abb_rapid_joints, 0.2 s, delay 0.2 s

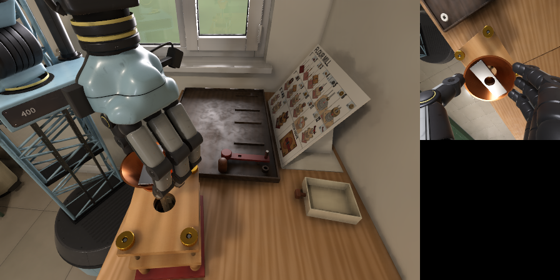R joints -20 25 -27 104 14 54 -12, 695 -18 1124, 2 0 -100, 100 -2 2, 97, tips 0 -61 175, 30 50 178, 0 59 178, -30 50 178. Torso joints 553. Camera 912 -141 1364, -46 60 -66, 81 59 -3
MoveAbsJ [-19.6,24.6,-27.0,103.7,13.7,53.7,-12.2], vmax, fine, tool0;
g_MoveTo 96.6;
Set_thumb [0.0,-61.3,175.5];
Set_index [30.3,50.0,177.9];
Set_middle [0.0,58.6,177.8];
Set_ring [-30.3,50.3,177.9];
Set_torso [553.2];

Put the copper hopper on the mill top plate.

MoveAbsJ [-19.0,26.1,-26.2,105.1,14.5,50.9,-12.9], vmax, fine, tool0;
g_MoveTo 81.9;
Set_thumb [0.0,-42.8,174.6];
Set_index [30.3,39.4,177.0];
Set_middle [0.0,47.8,177.8];
Set_ring [-30.3,41.3,177.0];
